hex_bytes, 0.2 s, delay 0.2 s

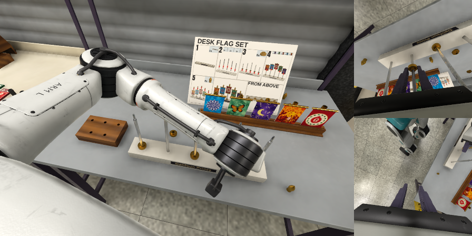R 425 225 -23, 0 100 0, -8 0 100, 38. L 162 451 274, 24 82 52, -90 -1 44, 31. Base. Head 25 48. Camera 563, 0 74 67, 100 0 0

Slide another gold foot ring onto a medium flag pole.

800800800800800800B33825800838800800800FFF800800800800800
